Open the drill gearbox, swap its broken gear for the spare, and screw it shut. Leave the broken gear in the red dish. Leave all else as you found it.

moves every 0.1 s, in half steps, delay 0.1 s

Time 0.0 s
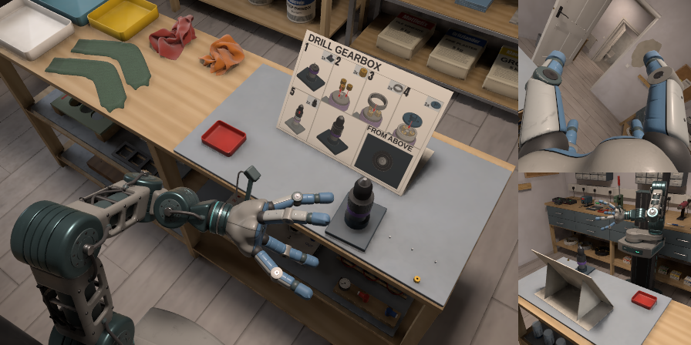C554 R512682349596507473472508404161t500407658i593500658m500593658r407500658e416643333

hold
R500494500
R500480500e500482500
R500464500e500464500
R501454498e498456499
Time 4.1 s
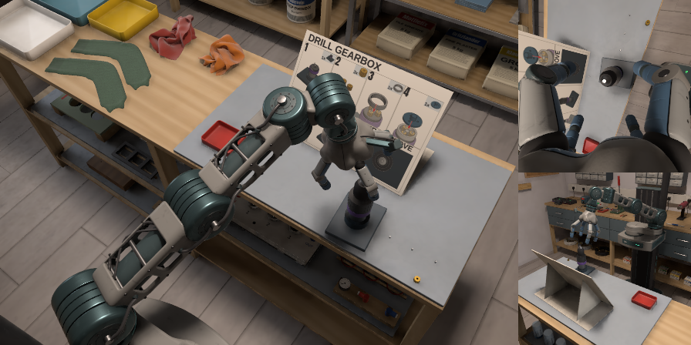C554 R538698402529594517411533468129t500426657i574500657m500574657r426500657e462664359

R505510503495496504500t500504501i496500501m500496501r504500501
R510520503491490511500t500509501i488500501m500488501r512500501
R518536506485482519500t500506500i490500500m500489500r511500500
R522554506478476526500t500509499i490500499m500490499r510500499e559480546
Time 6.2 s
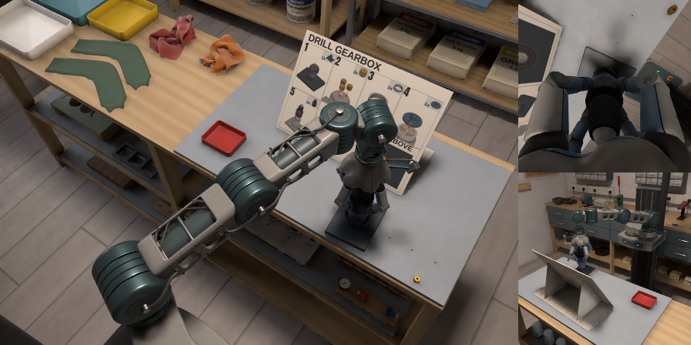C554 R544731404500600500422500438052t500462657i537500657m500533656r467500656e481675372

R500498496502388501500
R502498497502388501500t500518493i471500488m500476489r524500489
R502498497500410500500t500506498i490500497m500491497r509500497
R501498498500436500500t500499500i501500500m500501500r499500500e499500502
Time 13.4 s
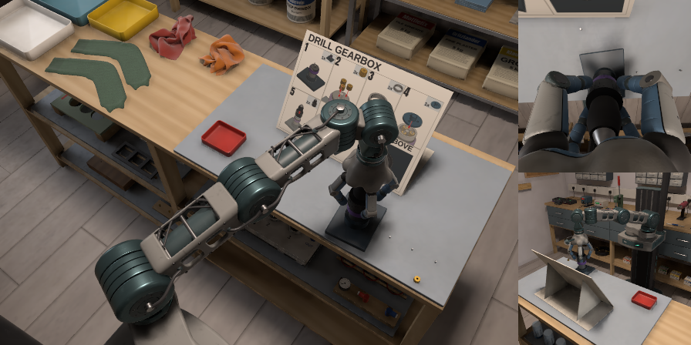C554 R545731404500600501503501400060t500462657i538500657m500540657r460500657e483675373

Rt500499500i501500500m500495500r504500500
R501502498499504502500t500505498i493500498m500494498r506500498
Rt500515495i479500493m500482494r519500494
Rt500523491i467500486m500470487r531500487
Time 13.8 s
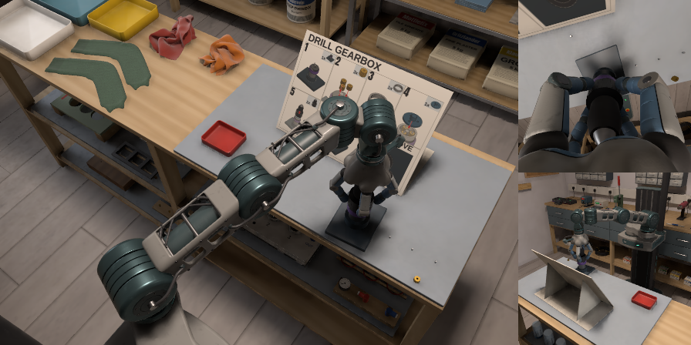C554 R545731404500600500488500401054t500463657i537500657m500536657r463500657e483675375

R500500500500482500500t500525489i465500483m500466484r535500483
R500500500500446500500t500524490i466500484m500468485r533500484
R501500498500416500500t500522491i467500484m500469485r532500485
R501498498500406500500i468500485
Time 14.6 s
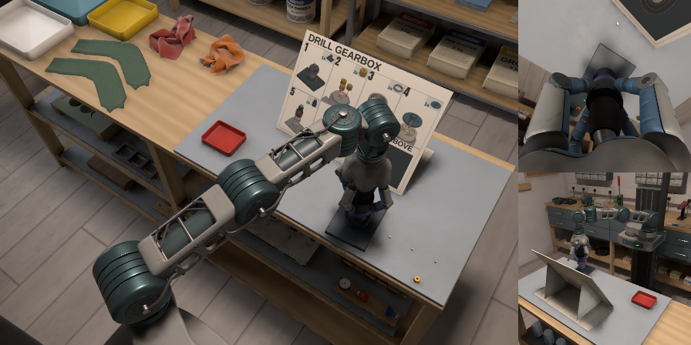C554 R545731404500600500576500434052t500465657i535500657m500535657r465500657e482674371

R502500501500416500500t500512496i482500494m500483494r518500494
R502498501500436500500t500501500i498500500m500498500r502500500e501502503
R502500501500460500500t500498500i502500500m500502500r498500500
R500500500500482500500t500497500i504500500m500504500r496500500
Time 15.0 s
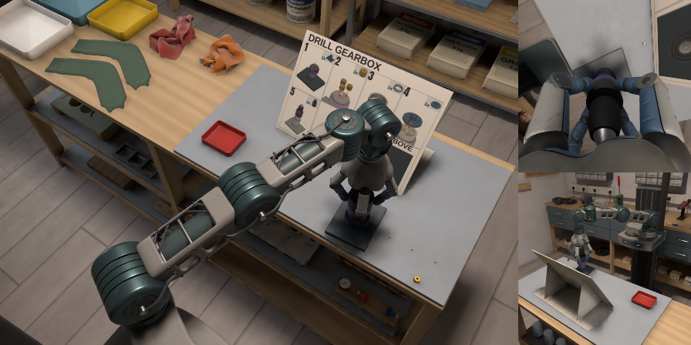C554 R545731404500600500599500484055t500463657i536500658m500537657r463500658e482674369

Rt500495500i506500500m500506500r495500500
Rt500494500i506500500r495500500
Rt500496500i503500500
R500500500500522500500
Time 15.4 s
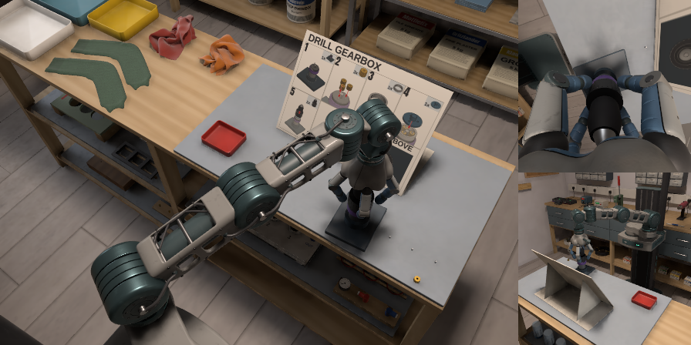C554 R545731404500600500599500489066t500457657i543500658m500542657r458500658e482674369

R501500498500566500500
R500500500500602500500
R500500500500614500500
R500500500498602499500t500510500i495500500m500495500r510500500
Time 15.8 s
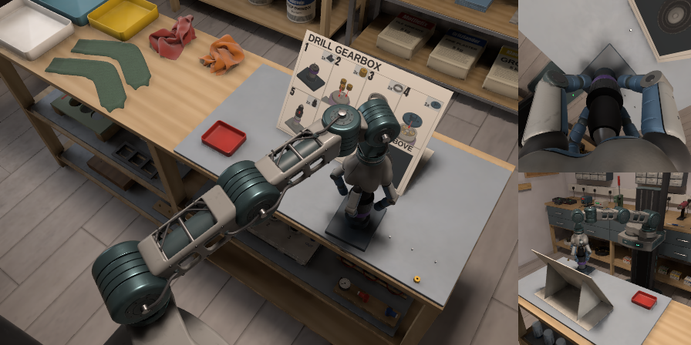C554 R545731404500600500579500439067t500457657i543500658m500543657r457500657e482675371

R500500500498576499500
R500500500498548499500t500505500i495500500m500495500r505500500
R500500500500522500500t500499500i495500500m500495500r500500499
Rt500504499i495500499m500496499r506500498
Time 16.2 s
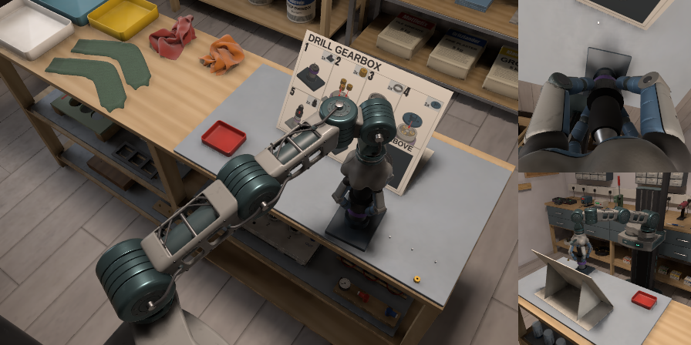C554 R545731404500600500540500408057t500463658i539500658m500539658r463500658e483674374

Rt500514496i483500494m500483494r520500493
Rt500523491i471500487m500471487r533500486
R501500498500480500500t500524489i466500484m500466484r536500483
R503500499500440500500t500522490i468500485m500468485r534500484
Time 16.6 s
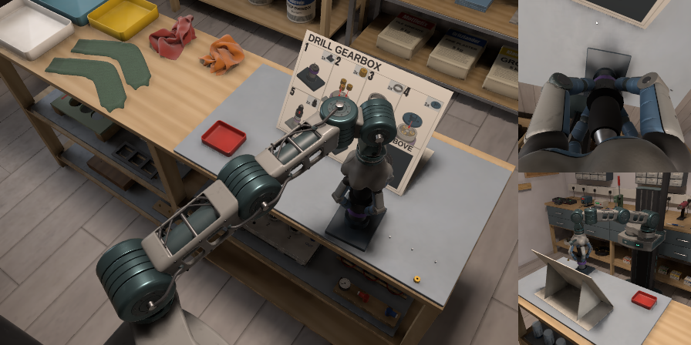C554 R545731404500600500541500409053t500465657i536500657m500537657r465500657e483675374

R503500499500410500500t500521491i469500486m500469486r532500485
R503498499500398500500
R503498499500398500500r533500484
R503498499502398501500
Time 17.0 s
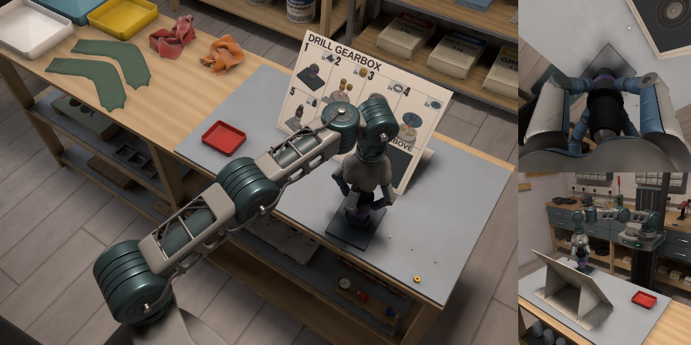C554 R545731404500600499588500452053t500465657i536500657m500536657r465500657e482674372

R503498499502408501500t500512496i482500494m500482494r519500493
R502500501502428501500t500501500i498500500m500498500r502500500e502510497
R502500501500454500500t500498500i502500500m500502500r498500500
R502500501500480500500t500496500i504500500m500504500r496500500
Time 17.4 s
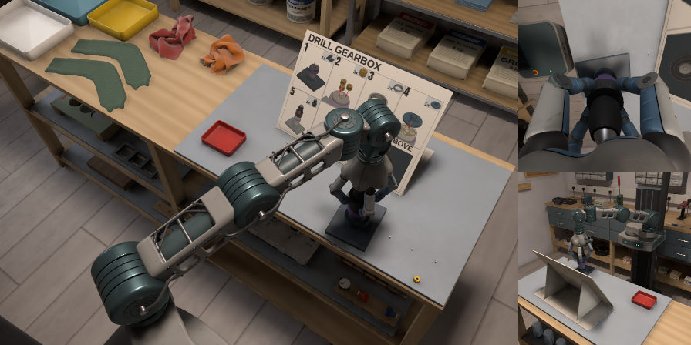C554 R545731404500600500600500506054t500464657i537500657m500537657r464500657e482674370

Rt500495500i505500500m500505500r494500500
Rt500495500i505500500m500505500r494500500
Ri503500500m500503500r496500500
R500500500500520500500i501500500m500501500r499500500
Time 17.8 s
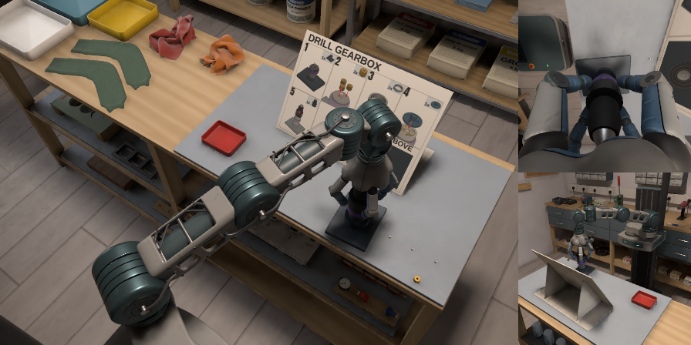C554 R545731404500600500599500514066t500458657i543500658m500543657r457500658e482673370

R500500500500566500500
R500500500500600500500
R500500500500612500500
R500500500500602500500t500510500i490500500m500490500r506500500
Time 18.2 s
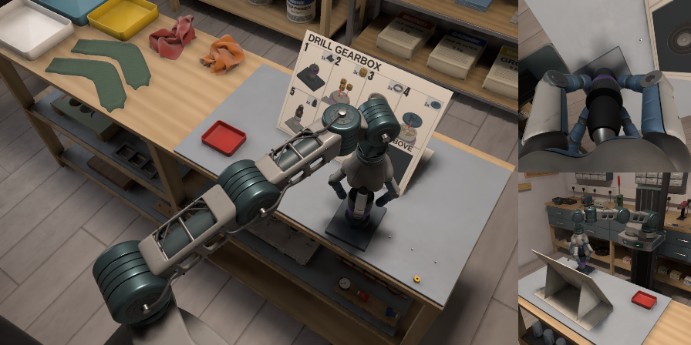C554 R545731404500600500593500462068t500457657i543500658m500543657r457500658e482675371

R498500499498578499500
R498500499498548499500t500505500i495500500m500495500r506500500
R500500500500520500500t500499500r506500500
Rt500504499i493500498m500493498r506500499
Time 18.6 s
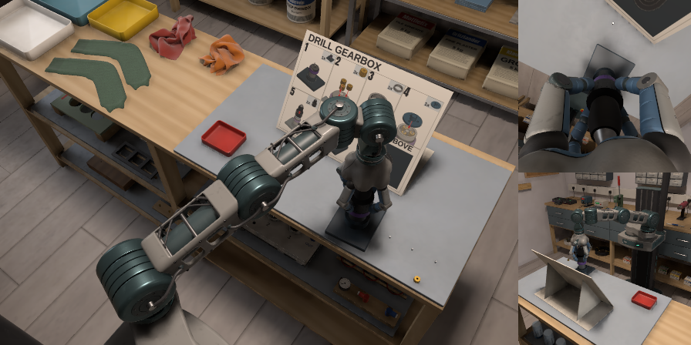C554 R545731404500600500562500422056t500463658i537500658m500538658r462500658e483674374

Rt500514495i479500492m500479492r518500493
Rt500522491i468500486m500469486r529500487
R500500500500480500500m500469486r529500487
R501498498500442500500
R501498498500412500500t500519493m500470487
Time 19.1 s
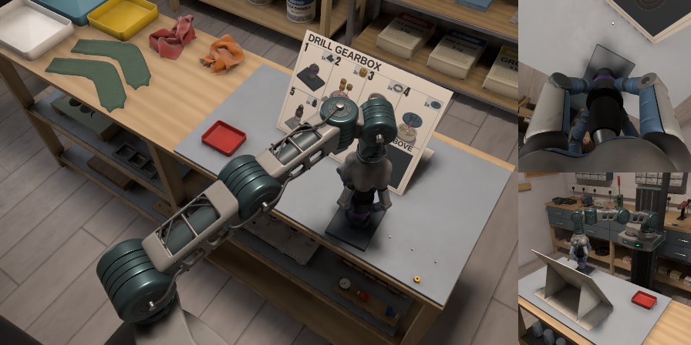C554 R545731404500600500566500425052t500465657i535500657m500536657r465500657e483675374

R501498498500400500500r527500488
R501498498500398500500
R501498498500398500500
R501498498502408501500t500511496i483500494m500483494r516500494
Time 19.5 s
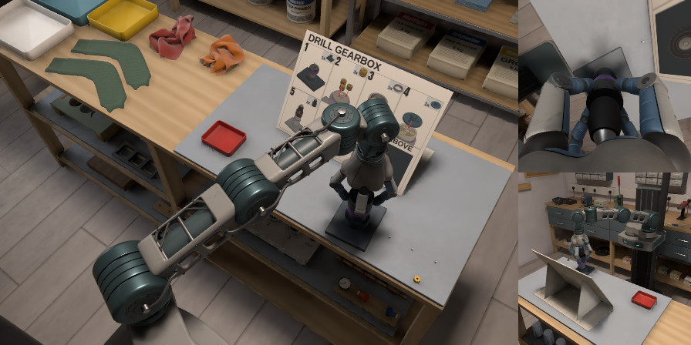C554 R545731404500600500599500486052t500465657i535500657m500536657r465500657e482674371

R501498498502430501500t500501500i498500500m500498500r501500500
R500498500500456500500t500498500i502500500m500502500r498500500
R502500501t500496500i504500500m500504500r496500500
Rt500494500i506500500m500506500r494500500e500496507
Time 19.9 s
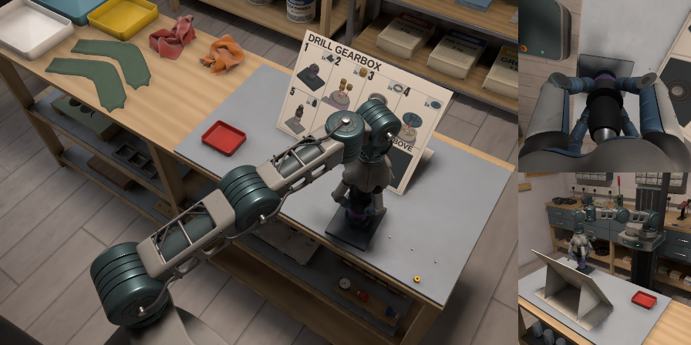C554 R545731404500600500592500538055t500463657i537500658m500537658r463500658e482675369

R500500500500500500500t500494500i506500500m500505500r494500500
Ri504500500r496500500
Rt500499501i501500500r499500500
R500500500500522500500
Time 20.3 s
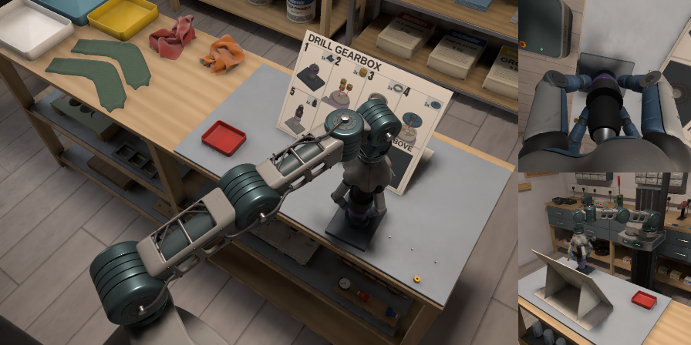C554 R545731404500600500592500540067t500457657i543500658m500543658r457500658e482675369

R500500500500566500500t500501500
R500500500500598500500
R500500500500610500500
R500500500498600499500t500505500i494500500m500494500r506500500
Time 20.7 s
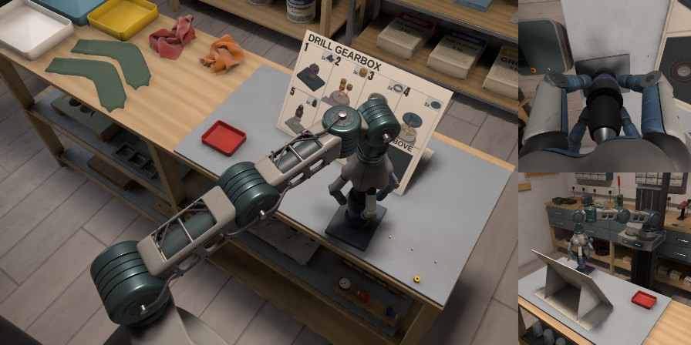C554 R545731404500600501600500499067t500457658i543500658m500543658r457500658e482675371

R500500500498576499500
R498500499500546500500t500505500i494500500r506500500
R499500497500520500500t500505500i494500500m500494500r506500500
R500500500t500504499i494500498m500494498r506500498
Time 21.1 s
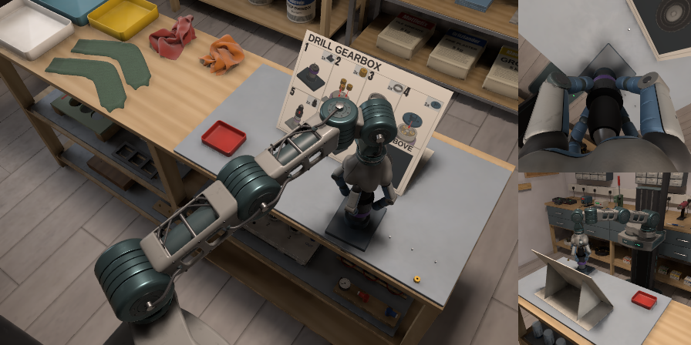C554 R545731404500600500583500444058t500462658i538500658m500538658r462500658e482675374

Rt500512496i479500492m500480493r519500493
Rt500520492i467500485m500469486r530500486
R500500500500480500500t500520492m500469486r531500486
R500498500500442500500r530500486
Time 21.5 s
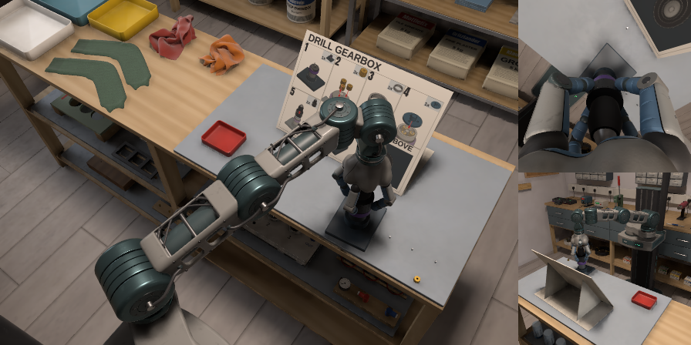C554 R545731404500600500582500442053t500464657i536500657m500536657r464500657e482675374

R500498500500410500500i468500485m500469486r530500486
R501498498500400500500t500520492m500468485r531500486
R501498498499398502500
R500498500499400502500
